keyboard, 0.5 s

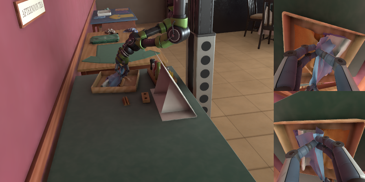R -154 653 1835, -17 98 -1, 98 17 -3, 0, tips 0 -14 144, 12 -2 144, -12 -3 145. L -156 643 1645, -17 98 -1, -98 -17 -6, 0, tips 0 -1 143, 12 -16 144, -12 -10 147. Base. Camera 743, -3 42 90, 100 7 0

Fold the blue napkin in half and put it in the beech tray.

R> d3 L> d2 f1
